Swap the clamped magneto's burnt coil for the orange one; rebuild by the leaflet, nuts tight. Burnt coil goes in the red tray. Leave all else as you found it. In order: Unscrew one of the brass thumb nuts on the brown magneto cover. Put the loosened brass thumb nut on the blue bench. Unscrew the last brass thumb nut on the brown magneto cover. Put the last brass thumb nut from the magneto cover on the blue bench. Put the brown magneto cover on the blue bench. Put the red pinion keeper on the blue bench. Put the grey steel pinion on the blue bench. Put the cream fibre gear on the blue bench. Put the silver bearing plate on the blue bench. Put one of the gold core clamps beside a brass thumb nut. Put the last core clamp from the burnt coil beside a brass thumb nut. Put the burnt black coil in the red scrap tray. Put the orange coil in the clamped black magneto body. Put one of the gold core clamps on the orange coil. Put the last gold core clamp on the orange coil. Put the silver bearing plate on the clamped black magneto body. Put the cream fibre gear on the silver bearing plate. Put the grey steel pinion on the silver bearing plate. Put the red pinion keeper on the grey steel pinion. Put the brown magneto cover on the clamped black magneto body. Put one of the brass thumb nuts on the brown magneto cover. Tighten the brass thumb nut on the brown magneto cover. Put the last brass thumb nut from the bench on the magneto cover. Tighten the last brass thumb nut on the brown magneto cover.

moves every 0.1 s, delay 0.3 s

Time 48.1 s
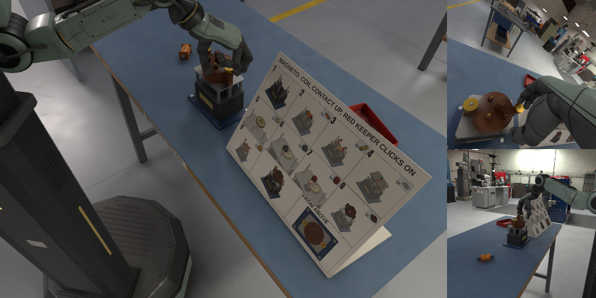C551 R499638430500600500600500508054t520519648i531595650m508591649r486548579e388601406

R500501531i501486499
R506501511i500488499m502494499
R510501489i500498500m501490498
R507500487i500502500
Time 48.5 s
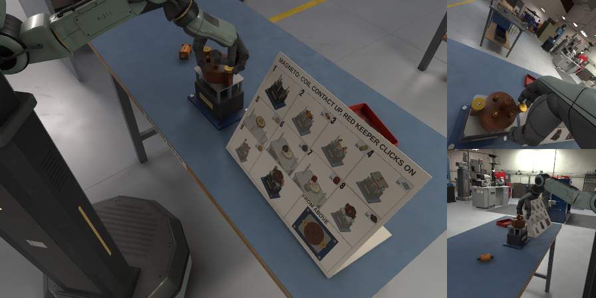C551 R497638434501600499600499507060t520519648i531600650m506598651r486548579e386601405

R503499494m500495499
Ri500502500m500500501
Rm500502500
Rm500503500
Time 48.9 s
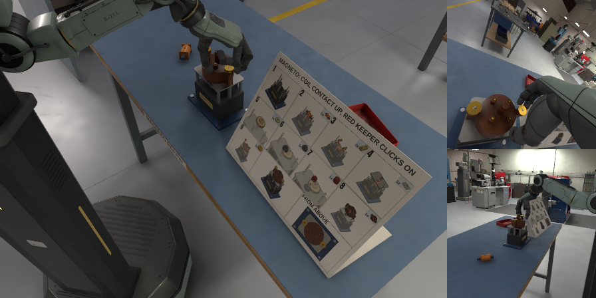C551 R500639434500600500600500508052t520519648i531590650m508591649r486548579e389601406

hold
R498500492
R495500480
R491500485
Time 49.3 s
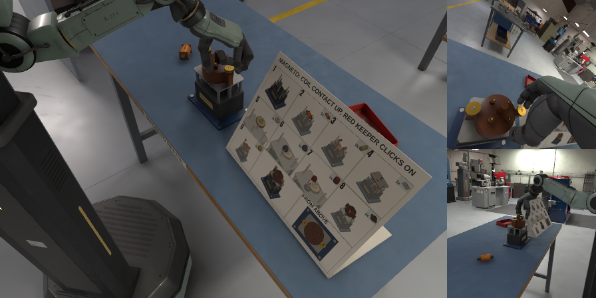C551 R500638434500600500600500508054t520519648i531592650m508593649r486548579e389601406

R486500507
R489500525
R496501532i500489500
R503501521i499487500m501497500
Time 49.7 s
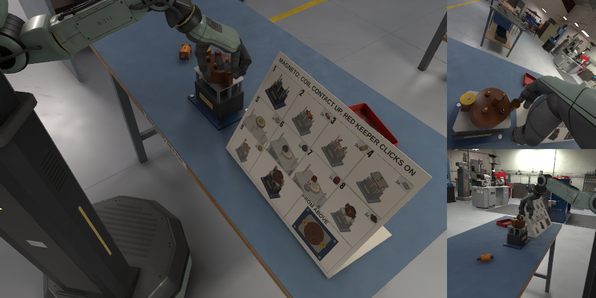C551 R498638429500600500600500508057t520519648i531599650m508593649r486548579e386601406

R509501498i500496500m502490499
R507500478501499500500i500501500m501491499
R499500469
R492499482i500502500m500499500
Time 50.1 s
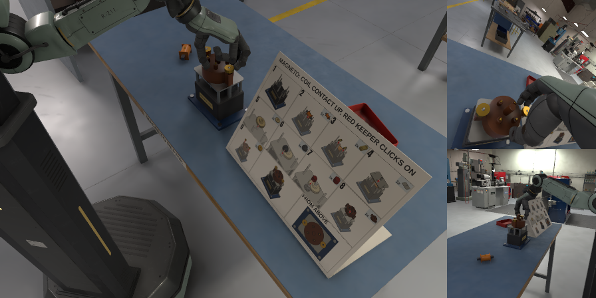C551 R498638438500600499600500507056t520519648i530591650m508599650r486548579e388601406

R487500507m499502501
R489500526i500494500
R496501533i501489499
R503501521i500487499
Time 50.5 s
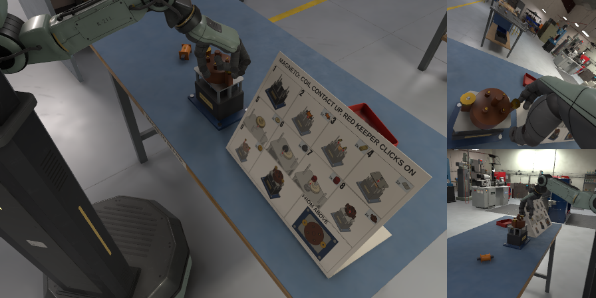C551 R498638429501600500600499508056t520519648i531599650m509590649r486548579e386601406

R508501497i500496500m502491498
R507500478i500501500m501492498
R500500470m501494498
R492499482i500502500m500498500
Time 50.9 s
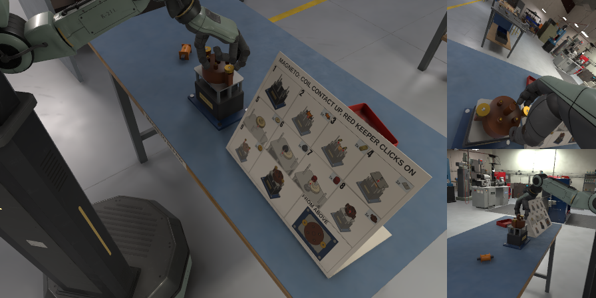C551 R498638438501600500600499508056t520519648i531591649m507598651r486548579e387601406

R486500507m500502500
R489500526i499494500m499502501
R496501533i499488500
R503501521i499487500m501497500
